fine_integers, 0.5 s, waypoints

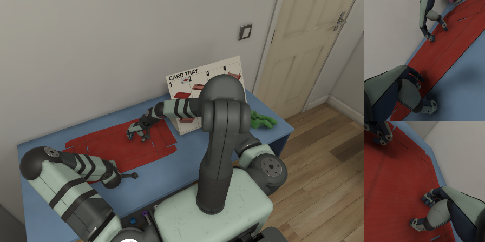R 627 14 14, 1 0 -100, 70 71 1, 48, tips 12 9 104, 18 70 105, 3 69 105, -10 70 102. L 497 168 2, 18 -1 -98, -98 7 -18, 20, tips 14 -17 90, 14 -61 91, 5 -37 63, -8 -33 55. Base. Camera -152 192 911, 62 -34 -71, -48 -88 0
62684,1407,1400,11857,29031,98,4841,1223,877,10445,1764,7007,10536,334,6949,10535,-1013,7044,10199,49675,16842,244,-20572,21994,-1984,1957,1352,-1678,8997,1376,-6125,9107,520,-3663,6256,-845,-3334,5536,0,0,0

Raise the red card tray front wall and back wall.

62583,1287,817,11879,29069,13,4896,1273,816,10458,1770,7005,10537,289,7061,10622,-1017,7025,10198,50727,16672,139,-20578,21993,-1999,1995,1357,-1670,8995,1310,-6131,9133,522,-3670,6283,-847,-3333,5546,6,1,2
